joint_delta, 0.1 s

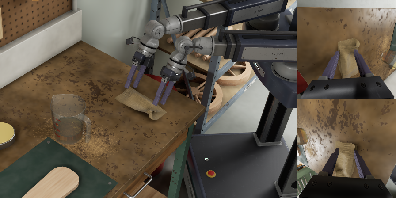R joints -22 82 96 10 -64 -112, 671 116 40, 35 31 -88, -66 -58 -47, 48. L joints -3 11 32 -21 -70 -42, 576 221 40, 35 31 -88, 66 58 47, 48. Torso joints 641. Camera 949 1610 1287, -17 -74 -65, -98 15 9

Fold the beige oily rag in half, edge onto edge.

R507490490525542482500 L481493493454524532500
